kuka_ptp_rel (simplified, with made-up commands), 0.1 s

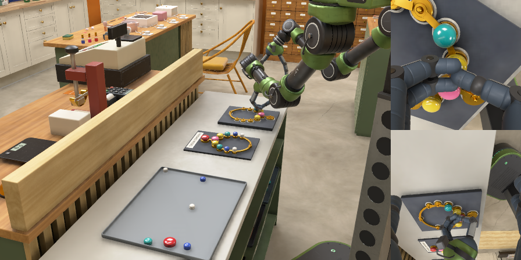R joints 9 41 77 35 -93 153, 700 -231 992, -14 22 -97, -84 -54 0, 126, tips 0 -75 146, 12 74 147, -12 74 147. L joints -22 36 67 39 -108 88, 596 -52 865, 2 3 -100, -57 -82 -3, 0, tips 0 4 127, 12 -3 130, -12 -4 129. Torso joints 595. Base. Camera -712 1380 1608, 72 -57 -41, -62 -79 0

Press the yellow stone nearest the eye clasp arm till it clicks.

L: PTP_REL {A1 0.00, A2 -0.01, A3 -0.08, A4 -0.02, A5 0.08, A6 -0.06}
